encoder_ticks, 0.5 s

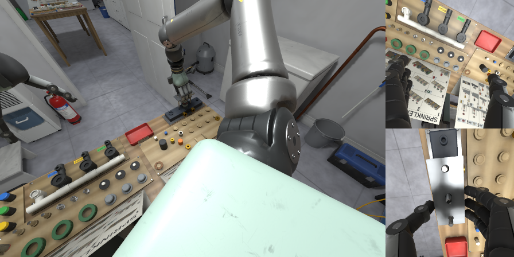R joints -40 127 10 90 -58 26 -46, 484 -558 124, -5 -6 -100, -94 35 2, 48, tips 0 -34 145, 23 32 147, 0 32 147, -23 32 147. L joints 133 -14 -121 57 -83 57 -118, 557 -67 363, 0 0 -100, 0 -100 0, 126, tips 0 76 145, 23 -74 147, 0 -74 147, -23 -74 147. Torso joints 730. Camera 96 -66 622, 33 -52 -79, -84 -54 0
1593,3493,2162,3069,1391,2339,1527,48,0,-34,145,23,32,147,0,32,147,-23,32,147,3565,1891,668,2693,1105,2699,702,126,0,76,145,23,-74,147,0,-74,147,-23,-74,147,730

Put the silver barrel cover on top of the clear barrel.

1594,3493,2162,3071,1391,2337,1529,64,0,-42,145,23,39,147,0,39,147,-23,39,147,3566,1892,669,2694,1105,2699,702,126,0,76,145,23,-74,147,0,-74,147,-23,-74,147,730
